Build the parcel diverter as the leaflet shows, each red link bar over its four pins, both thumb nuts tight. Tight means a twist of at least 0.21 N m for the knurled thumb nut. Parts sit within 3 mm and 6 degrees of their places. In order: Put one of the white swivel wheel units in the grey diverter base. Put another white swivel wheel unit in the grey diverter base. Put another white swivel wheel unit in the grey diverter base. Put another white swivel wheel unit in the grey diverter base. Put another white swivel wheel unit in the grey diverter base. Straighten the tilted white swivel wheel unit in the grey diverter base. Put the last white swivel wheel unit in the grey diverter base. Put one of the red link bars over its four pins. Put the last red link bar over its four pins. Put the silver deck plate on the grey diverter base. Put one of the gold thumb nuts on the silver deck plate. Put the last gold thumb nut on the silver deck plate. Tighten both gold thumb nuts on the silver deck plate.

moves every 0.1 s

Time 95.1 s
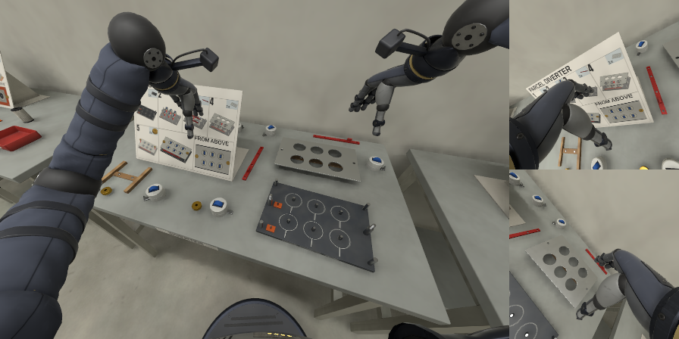C546 R574553350500600500497500600096t515488623i521606624m504606625r487607622l472604602e620500259 L462560358500600500503500400096t515512623i521394624m504394625r487393622l472396602e409566307

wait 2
Li501500500r500511501l500502501
Li502500500m501500500r500542494l502524507
Li502500500m502500500r502563467l506554496
Lr503550448l507561468
Ll505538455
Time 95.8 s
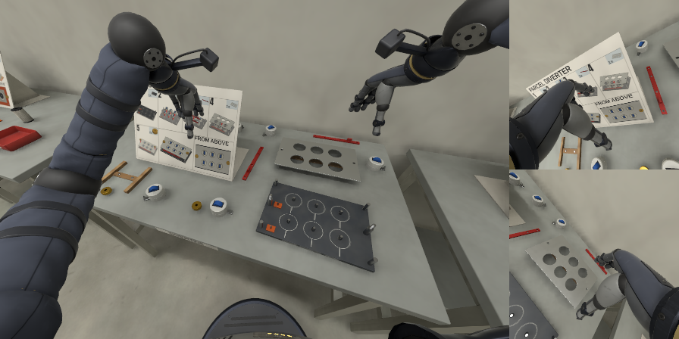C546 R574553350500600500497500600096t515488623i521606624m504606625r487607622l472604602e620500259 L462560358500600500503500400096t515512623i523394624m506394625r489457590l477451597e409566307

Ll501511465
Ll500500486
Lr500500498l501500496
R500499500 L500499500r500499496l501499497
R500495500e500495500 L500495500l500499497e500495500
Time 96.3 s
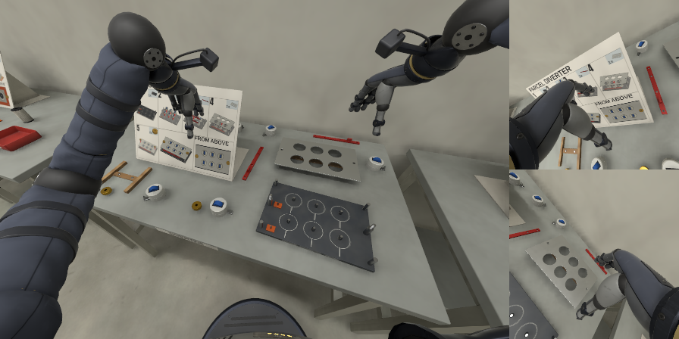C546 R574553350500600500497500600096t515488623i521606624m504606625r487607622l472604602e620500259 L462560358500600500503500400096t515512623i523394624m506394625r490460569l479462562e409566307

R500490500e500490500 L500490500r500500498l500499498e500490500
R500486499e500485500 L500486499r500500499e500486500
R500482499e500482500 L500482499e500482500
R500478500e500480500 L500478500e500479500
R500474500e499479500 L500475500e501476501
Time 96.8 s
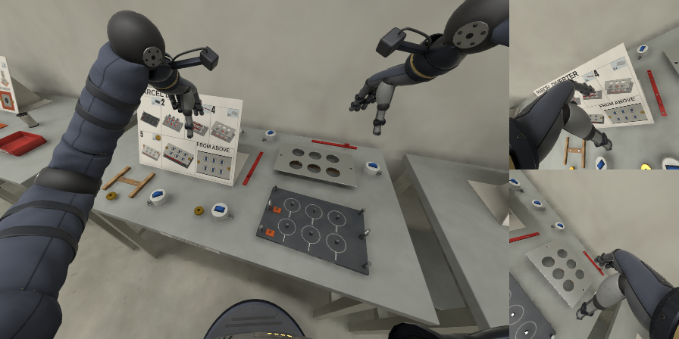C546 R574552350500600500497500600096t515488623i521606624m504606625r487607622l472604602e619500259 L462559358500600500503500400096t515512623i523394624m506394625r490460566l479461560e409565307

R500475500e499479500 L500475500e501477501
R500479500e500480500 L500478500e501479500
R500481500e500480500 L500480500e500481500
R499480500e500480500 L500481500e500481500
R499481499e500480500 L500481500e499481499
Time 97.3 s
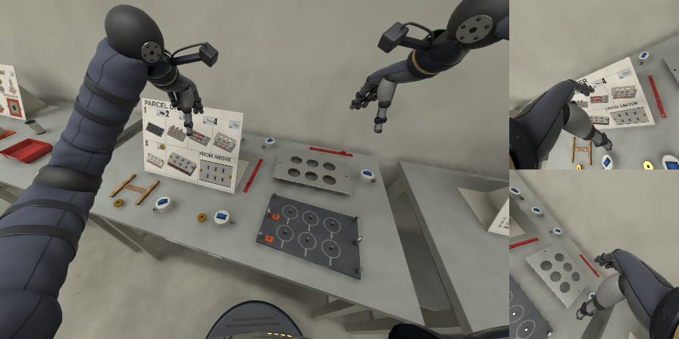C546 R574551350500600500497500600096t515488623i521606624m504606625r487607622l472604602e619498258 L462558358500600500503500400096t515512623i523394624m506394625r490460566l479461560e410563307

R500481499e500480500 L500480499e499480500
R500480500e500480500 L500481499e500481500
R500479500e500480500 L500480500e500480500
R500480500e500480500 L500480500e500480500
R500480500e500480500 L499479500e500480500
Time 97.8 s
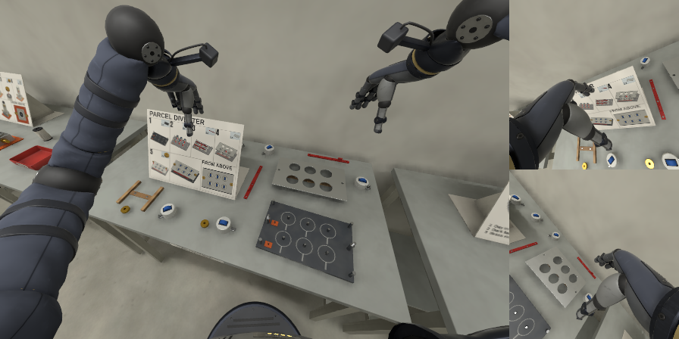C546 R574551350500600500497500600096t515488623i521606624m504606625r487607622l472604602e619499258 L462558358500600500503500400096t515512623i523394624m506394625r490460566l479461560e410565307

R500480500e500480500 L500480500e500480500
R500480500e500480500 L500480500e500480500
R500481500e500480500 L500481500e500481500
R500481500e500480500 L500481500e500480500
R500480499e500480500 L500480500e500480500
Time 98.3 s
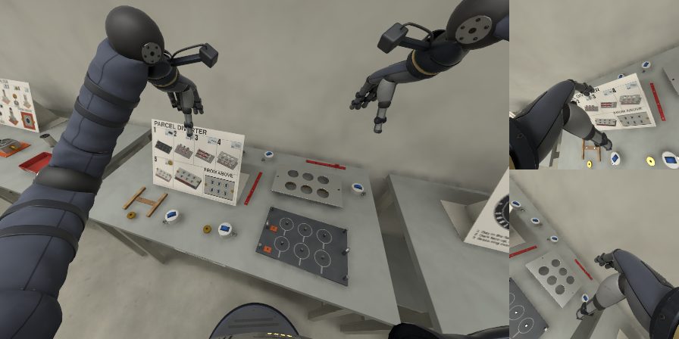C546 R574551350500600500497500600096t515488623i521606624m504606625r487607622l472604602e619499258 L462558358500600500503500400096t515512623i523394624m506394625r490460566l479461560e410565307

R500479499e500480500 L500478500e500479500
R500480500e500480500 L500480499e500480500
R500480500e500480500 L500481499e500481500
R500480500e500480500 L500481500e500481500
R500480500e500480500 L500480500e500480500
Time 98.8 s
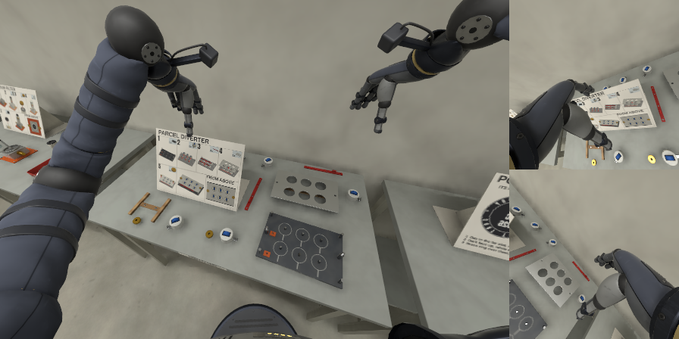C546 R574551350500600500497500600096t515488623i521606624m504606625r487607622l472604602e619499258 L462558358500600500503500400096t515512623i523394624m506394625r490460566l479461560e410565307

R500481500e500480500 L500480500e499480500
R500483500e501481500 L500483500e499482499
R500487499e501483501 L500487500e498486498
R500492499e501489501 L499492500e499491499
R500497500
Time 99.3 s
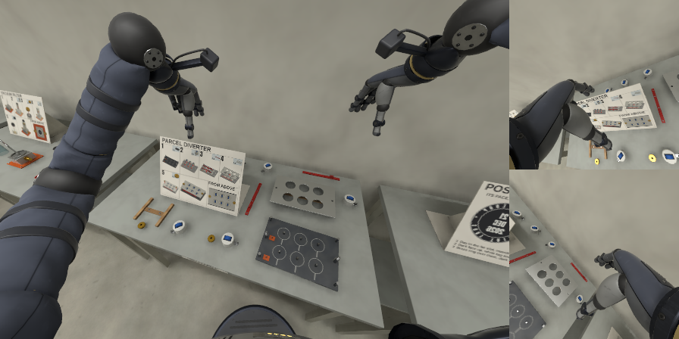C546 R574553350500600500497500600096t515488623i521606624m504606625r487607622l472604602e620499259 L462560358500600500503500400096t515512623i523394624m506394625r490460566l479461560e409566307

L500500500
hold
hold
hold
L496508497500504500500t500499500m500501500e488502493
